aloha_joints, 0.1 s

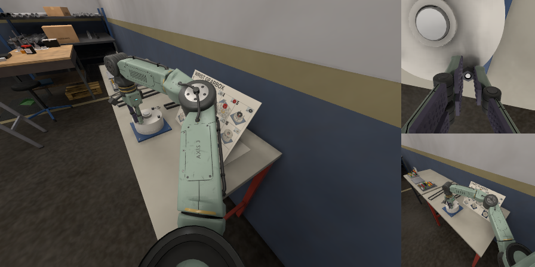R joints 15 112 -95 67 112 -94 103, 808 208 102, 1 1 -100, -78 -63 -1, 12. Torso joints 614. Base. Head -8 42. Camera 239 -12 491, 73 -10 -67, -14 -99 0
[0.264, 1.960, -1.656, 1.164, 1.958, -1.638, 1.791, 0.10, 0.614, 0.000, 0.000, 0.000, -0.140, 0.735]

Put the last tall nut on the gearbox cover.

[0.260, 1.964, -1.664, 1.159, 1.967, -1.641, 2.329, 0.00, 0.614, 0.000, 0.000, 0.000, -0.140, 0.735]
